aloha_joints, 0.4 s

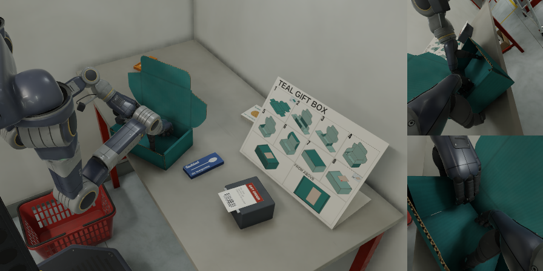R joints -56 15 39 86 7 -63 -27, 466 18 815, 2 1 -100, 76 65 2, 91, tips 15 -8 124, 21 98 125, 4 98 124, -13 100 122, -28 100 105. L joints 41 2 -32 98 41 -78 -89, 440 148 831, 32 1 -95, -29 95 -9, 50, tips 15 -14 124, 21 -80 126, 4 -79 125, -12 -80 122, -28 -82 110. Torso joints 634. Base. Camera -60 -914 1774, 47 59 -66, 78 -62 0
[0.720, 0.027, -0.557, 1.707, 0.714, -1.353, -1.554, 0.52, 0.015, -0.014, 0.124, 0.021, -0.080, 0.126, 0.004, -0.079, 0.125, -0.012, -0.080, 0.122, -0.028, -0.082, 0.110, -0.978, 0.258, 0.679, 1.503, 0.118, -1.099, -0.468, 0.95, 0.015, -0.008, 0.124, 0.021, 0.098, 0.125, 0.004, 0.098, 0.124, -0.013, 0.100, 0.122, -0.028, 0.100, 0.105, 0.634, 0.000, 0.000, 0.000]

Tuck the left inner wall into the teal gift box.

[0.729, -0.104, -0.533, 1.775, 0.647, -1.206, -1.732, 0.51, 0.015, -0.014, 0.124, 0.021, -0.077, 0.125, 0.004, -0.080, 0.125, -0.012, -0.080, 0.122, -0.028, -0.082, 0.110, -0.975, 0.249, 0.682, 1.474, 0.125, -1.083, -0.479, 0.91, 0.015, -0.004, 0.125, 0.021, 0.098, 0.125, 0.004, 0.098, 0.125, -0.013, 0.099, 0.121, -0.028, 0.099, 0.105, 0.633, 0.000, 0.000, 0.000]
